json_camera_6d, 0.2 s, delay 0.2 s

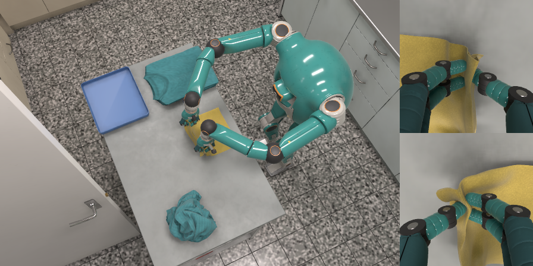R -55 -49 1910, -9 44 89, 89 -38 27, 0, tips 0 -8 143, 12 7 145, -12 8 145. L 19 80 1853, -8 44 89, -89 37 -27, 1, tips 0 11 144, 12 -7 144, -12 -8 144. Base. Camera 1794, -1 -40 -92
{"right": {"position": [-0.055, -0.049, 1.910], "rotation": [-0.455, -0.816, 0.357, 0.886, -0.376, 0.271], "gripper": 0.000, "thumb": [0.000, -0.008, 0.143], "index": [0.012, 0.007, 0.145], "middle": [-0.012, 0.008, 0.145]}, "left": {"position": [0.019, 0.080, 1.853], "rotation": [0.451, 0.815, -0.364, -0.889, 0.373, -0.266], "gripper": 0.001, "thumb": [0.000, 0.011, 0.144], "index": [0.012, -0.007, 0.144], "middle": [-0.012, -0.008, 0.144]}, "base": [0.000, 0.000, 0.000]}

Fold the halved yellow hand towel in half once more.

{"right": {"position": [-0.029, -0.065, 1.905], "rotation": [-0.455, -0.814, 0.360, 0.865, -0.309, 0.395], "gripper": 0.000, "thumb": [0.000, 0.005, 0.136], "index": [0.012, -0.004, 0.140], "middle": [-0.012, -0.003, 0.140]}, "left": {"position": [0.044, 0.066, 1.848], "rotation": [0.451, 0.814, -0.367, -0.868, 0.303, -0.394], "gripper": 0.000, "thumb": [0.000, -0.004, 0.137], "index": [0.012, 0.001, 0.141], "middle": [-0.012, 0.001, 0.140]}, "base": [0.000, 0.000, 0.000]}
